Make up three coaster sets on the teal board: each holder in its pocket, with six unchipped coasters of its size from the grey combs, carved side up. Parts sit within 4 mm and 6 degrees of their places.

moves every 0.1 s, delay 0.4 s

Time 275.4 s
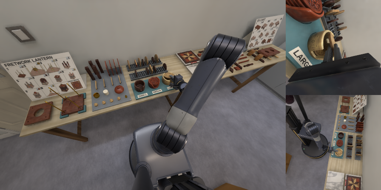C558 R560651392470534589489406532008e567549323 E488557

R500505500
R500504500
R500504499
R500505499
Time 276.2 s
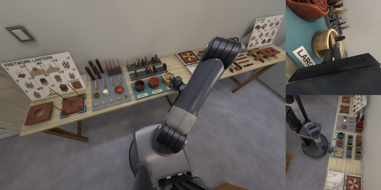C558 R560655392470534589489406532008e568552325 E488557

R500503499
R500503499
R500502500
hold
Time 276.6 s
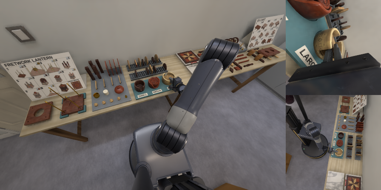C558 R560657392470534589489406532008e570554327 E488557

hold
R499500499500500500514
R499500499500500500511
hold
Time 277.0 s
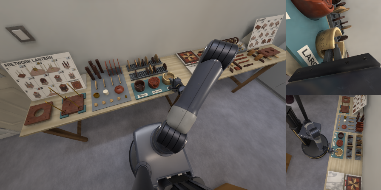C558 R560659392470534589489406532008e570555328 E488557

hold
hold
hold
R500500500494500498500
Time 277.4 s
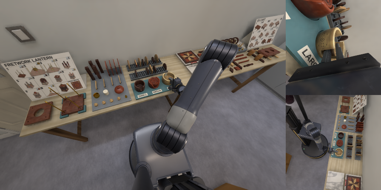C558 R560659392470534589489406532019e570555328 E488557

R500501500488500496500
R500500499486500495500
R500501499485500495500
R500501499485500495500
R500500498487500495500
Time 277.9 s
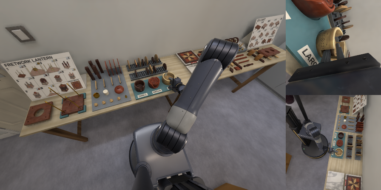C558 R560659392471543586487410540019e567552326 E488557

R502499495492500497500
R503500491
R505500487
R505499485
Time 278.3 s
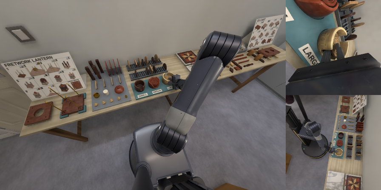C558 R560660392475562575480421558019e561545321 E488557

R505499483
R505499483
R504498485
R503497489
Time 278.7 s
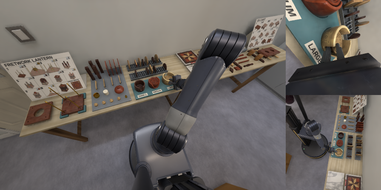C558 R562659387475564573480423561019e561543318 E488557

R502497494
hold
hold
hold
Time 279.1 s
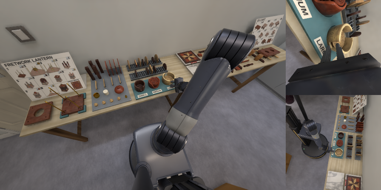C558 R564659381475564573480423560019e563542315 E488557

R500489499500501499505
R500478499499503499500
R499473499499509499500
R499474502499514498500
R496478512499516499500
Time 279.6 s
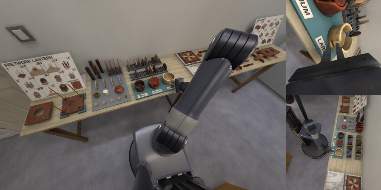C558 R564658380476564573480423561020e562540313 E488557

R493482524499517500500
R490487532498517502500
R488488537498516504500
R488490537499516505500
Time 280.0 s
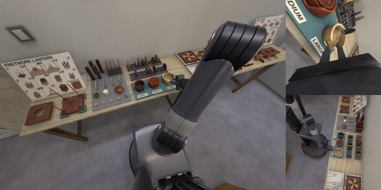C557 R564648381486565575486424564024e554534306 E488557

R489490535499516506500
R490491532498515508500
R491492531499515509500
R491493530499514509500
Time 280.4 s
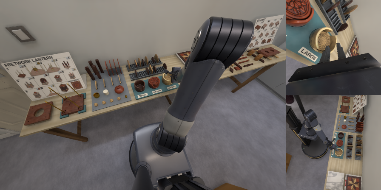C558 R559641396504567574507426567024e543532308 E488557

R491494528498513509500
R491496528498513510500
R491498528498513511500
R491500528498512512500
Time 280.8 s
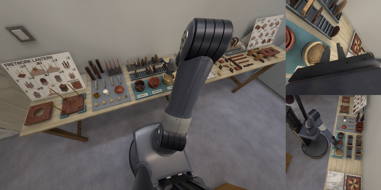C558 R555638410513570570532430564024e539535313 E488557

R490501528498511512500
R491502527497511512500
R492502527497510513500
R492502526498510514500
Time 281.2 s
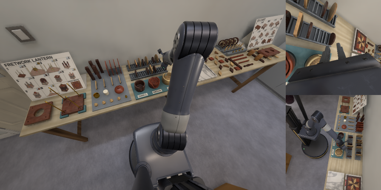C558 R551637421515574565551438559024e537538319 E488557

R492502526498510514500
R492502526498509514500
R492502526498508514500
R492502524498507515500
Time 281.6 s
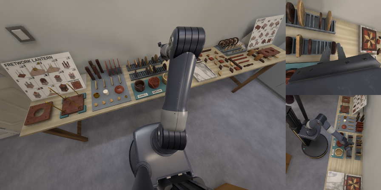C558 R547638435510580559573454550024e537547330 E488557

R492502522497507515500
R494504518497506515500
R496507513497505515500
R497510510497504511500
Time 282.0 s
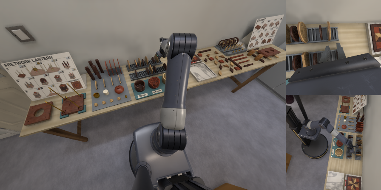C558 R543639445502583556586471541024e537554337 E488557

R497511508498502506500
R498507504499501503500
hold
hold
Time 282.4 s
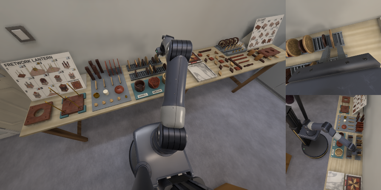C558 R540642454486585551594496533024e541565345 E488557

R501499499
hold
hold
R501499498
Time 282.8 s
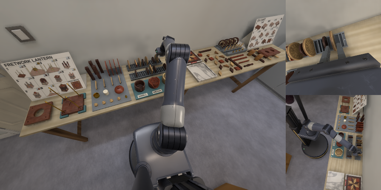C558 R540645456484585550595500531024e541568347 E488557

hold
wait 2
R499503501
R499506503
R498509505
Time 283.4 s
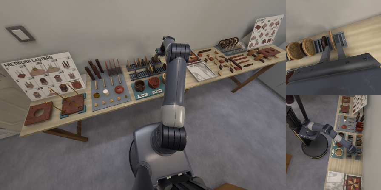C558 R540645456484585550595500531024e541568346 E488557

R497509506
R497512507
R497510507
R498509505
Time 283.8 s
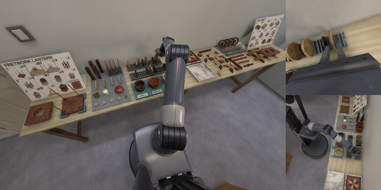C558 R540648457484585550595500531024e541570348 E488557

R498505503
hold
hold
hold
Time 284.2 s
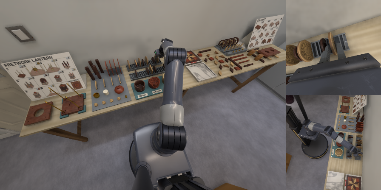C558 R538652460484585550595500531024e541576351 E488557

hold
hold
hold
hold
R500499499500500500476
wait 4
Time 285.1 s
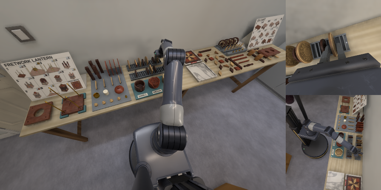C558 R538653461484585550595500531024e540576351 E488557

hold
hold
hold
R500483498
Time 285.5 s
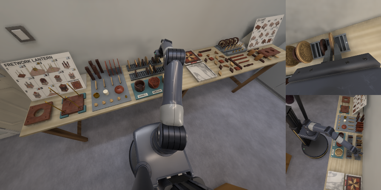C558 R538653461484585550595500531008e540576351 E488557

R500466498
R501456495
R502457493501499499500
R502461489504498494500
R502469487506496489500
R503479484507495487500
